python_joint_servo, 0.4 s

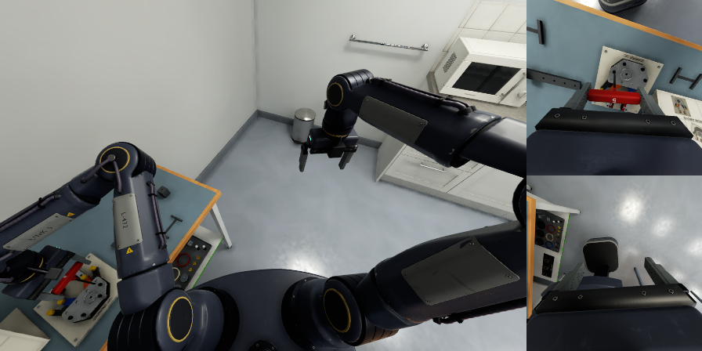R joints -4 7 13 97 -21 83 20, 394 -207 370, 0 0 -100, 0 -100 0, 110. L joints 7 63 -107 110 70 79 128, 196 545 164, 1 0 -100, -94 33 -1, 83. Torso joints 586. Base. Camera 48 -5 774, 62 -5 -78, -8 -100 0
right.servo_j([-0.063, 0.125, 0.223, 1.687, -0.365, 1.445, 0.353])
right.gripper.move(0.110)
left.servo_j([0.117, 1.098, -1.876, 1.919, 1.219, 1.375, 2.231])
left.gripper.move(0.083)
torso.move(0.586)
base.move(0.000, 0.000, 0.000)

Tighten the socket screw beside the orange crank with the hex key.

left.servo_j([0.143, 1.134, -1.825, 1.932, 1.275, 1.346, 2.213])
left.gripper.move(0.073)
